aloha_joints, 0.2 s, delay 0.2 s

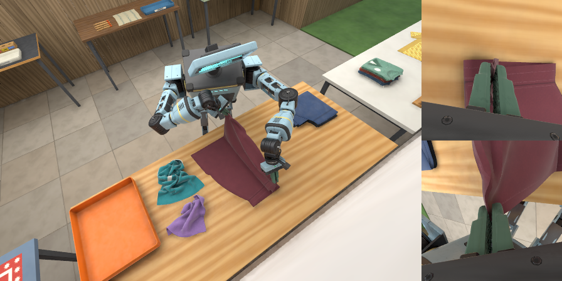R joints 119 18 -61 111 111 -86 68, 356 46 1049, -25 50 -83, 41 -72 -56, 4. L joints 131 26 -103 65 77 -70 60, 741 239 923, 46 14 -88, 30 -95 0, 6. Torso joints 341. Base. Camera 1105 -50 1874, -57 -1 -82, 9 99 -8
[2.295, 0.453, -1.796, 1.128, 1.344, -1.228, 1.047, 0.05, 2.085, 0.313, -1.057, 1.933, 1.942, -1.493, 1.187, 0.03, 0.341, 0.000, 0.000, 0.000]

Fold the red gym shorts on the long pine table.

[2.283, 0.455, -1.798, 1.137, 1.332, -1.219, 1.059, 0.06, 2.066, 0.327, -1.091, 1.968, 1.919, -1.453, 1.189, 0.00, 0.341, 0.000, 0.000, 0.000]
